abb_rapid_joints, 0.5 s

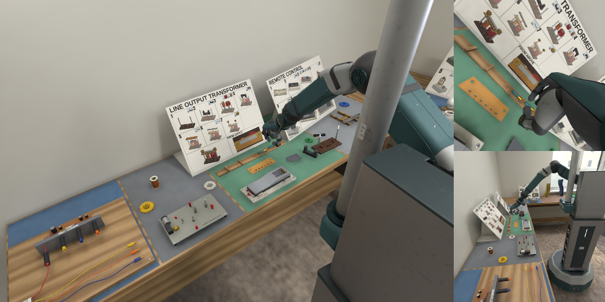R joints -89 53 84 6 -12, 61 678 87, 12 2 -99, -15 99 0, 7, tips 17 31 106, 18 62 107, 6 43 74. Torso joints 646. Base. Camera -468 -111 785, 30 73 -61, 90 -42 -6
MoveAbsJ [-89.3,52.6,83.7,6.2,-11.8], vmax, fine, tool0;
g_MoveTo 6.5;
Set_thumb [17.5,31.2,106.0];
Set_index [18.0,62.3,107.5];
Set_middle [6.2,43.1,74.4];
Set_torso [646.4];
Set_base [0.0,0.0,0.0];

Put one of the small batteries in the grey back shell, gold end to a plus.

MoveAbsJ [-88.9,64.1,64.8,13.6,-11.3], vmax, fine, tool0;
g_MoveTo 6.7;
Set_thumb [17.5,31.3,105.3];
Set_middle [6.2,43.2,74.5];
Set_base [0.1,0.0,0.0];
